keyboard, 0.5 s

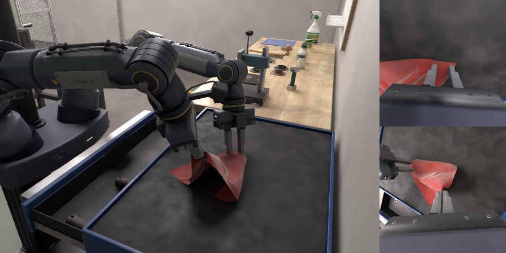R 20 327 518, 34 89 30, 5 30 -95, 2. L 138 449 719, 9 97 -24, 94 0 34, 26. Camera 572, 1 46 89, 100 -1 0

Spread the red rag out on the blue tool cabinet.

R> z3 L> a1 r15 s1 l1
